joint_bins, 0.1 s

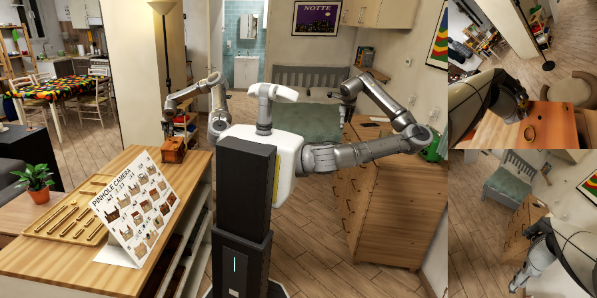R joints 76 71 -30 111 -102 102 -129, 546 -237 327, 0 0 -100, 100 0 0, 104, tips 9 -10 133, 25 112 135, 7 113 135, -11 113 131. L joints 111 49 124 89 -82 -43 -67, 378 775 119, -1 0 -100, -52 -86 1, 16, tips 16 -35 133, 26 -67 135, 7 -67 135, -11 -46 60. Torso joints 696. Base. Camera -930 -368 808, 79 44 -42, 49 -87 0

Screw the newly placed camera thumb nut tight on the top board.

128 128 128 128 128 128 128 255 128 128 128 128 128 128 128 128 128 128 128 128 129 139 130 118 122 109 100 3 128 128 128 128 128 128 128 128 128 128 128 128 128 128 128 128
